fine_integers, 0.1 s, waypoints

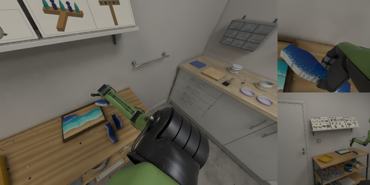R 571 -344 964, -2 16 -99, 60 -79 -14, 29, tips 15 24 124, 23 69 126, 7 67 125, -10 43 56. Base. Head -57 46. Camera 94 -69 1586, 38 -59 -72, -84 -54 0
57144,-34436,96372,-28270,-9378,-474,2949,1492,2392,12424,2337,6950,12580,653,6732,12489,-1029,4338,5601,0,0,0,-9996,8006

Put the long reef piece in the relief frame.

63115,-31293,98808,-27098,-11883,-293,1472,1947,6170,10837,2137,4829,11877,544,4928,11694,-1028,4346,5603,2,0,4,-9965,8006
